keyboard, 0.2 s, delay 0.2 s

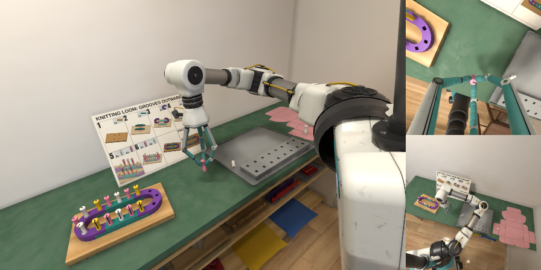R -40 362 531, 3 100 1, 90 -3 44, 7, tips 0 -10 199, 8 5 199, -8 6 199. Base. Camera 1271, -5 44 90, 99 11 0

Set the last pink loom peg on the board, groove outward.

> a50 f1 s19 e3 x7 middle -1 -1 0
